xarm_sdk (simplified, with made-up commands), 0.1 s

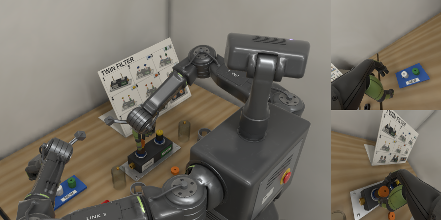R 462 -32 945, 0 1 -100, 64 -77 0, 39, tips 15 19 124, 23 74 125, 7 74 125, -10 41 63, -22 40 56. L 528 306 969, 0 0 -100, -99 -17 0, 47, tips 15 -16 124, 24 -78 125, 6 -77 125, -10 -40 66, -22 -39 60. Base. Camera -261 610 1862, 53 -57 -62, -73 -69 1
right.set_servo_cartesian([462.1, -32.3, 944.9, -179.8, -0.4, 39.9])
right.set_gripper_position(347)
right.move_thumb(15.3, 19.4, 123.9)
right.move_index(23.4, 73.6, 125.1)
right.move_middle(6.5, 73.6, 125.0)
right.move_ring(-9.6, 41.0, 63.4)
right.move_little(-21.9, 39.6, 56.0)
left.set_servo_cartesian([527.5, 305.5, 969.5, 180.0, 0.0, -80.1])
left.set_gripper_position(416)
left.move_thumb(14.9, -15.7, 124.3)
left.move_index(23.6, -78.1, 125.2)
left.move_middle(5.8, -77.3, 125.4)
left.move_ring(-9.7, -40.3, 66.1)
left.move_little(-21.5, -39.2, 59.7)
base.move(0.0, 0.0, 0.0)

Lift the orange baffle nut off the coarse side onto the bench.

right.set_servo_cartesian([461.2, -32.5, 945.1, -180.0, 0.1, 12.2])
right.set_gripper_position(349)
right.move_thumb(15.5, 19.0, 123.9)
right.move_index(24.0, 73.2, 125.1)
right.move_middle(6.5, 72.8, 125.0)
right.move_ring(-9.7, 41.0, 65.3)
right.move_little(-21.5, 39.6, 58.1)
left.set_servo_cartesian([527.6, 305.5, 970.3, 180.0, -0.1, -80.1])
left.set_gripper_position(418)
left.move_thumb(15.1, -15.5, 124.3)
left.move_index(23.6, -78.2, 125.1)
left.move_middle(5.8, -77.5, 125.4)
left.move_ring(-9.7, -40.4, 66.7)
left.move_little(-20.5, -39.3, 59.3)
base.move(0.0, -0.1, 0.0)
